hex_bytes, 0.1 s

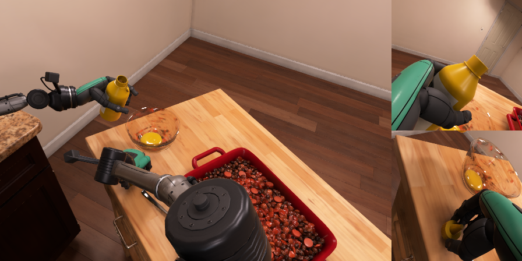R -126 658 441, 0 100 0, 20 0 98, 24, tips 13 22 124, 20 63 126, 3 58 125, -12 54 122, -28 55 109. L -145 512 598, 91 39 -16, -26 22 -94, 35, tips 16 -16 126, 25 -76 127, 5 -56 116, -13 -55 116, -37 -78 112. Camera 675, 7 71 70, 100 -9 0

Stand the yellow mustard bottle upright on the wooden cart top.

801800800800800800E9C8008008008008008008008008008008008008008008007FD82E7AA8928A37B0CB8800800800800800800800800800800800800800800800
